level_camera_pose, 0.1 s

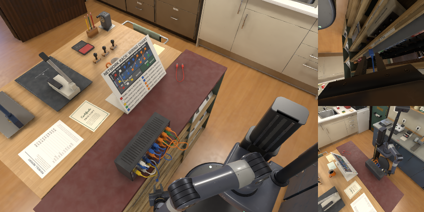R 0 1306 347, -9 61 79, -99 4 -14, 26. Base. Camera 2005, 0 82 58, 100 0 0
R500827337491561579401504486026 B500500500

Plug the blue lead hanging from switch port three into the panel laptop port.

R500827338492561579401504487026
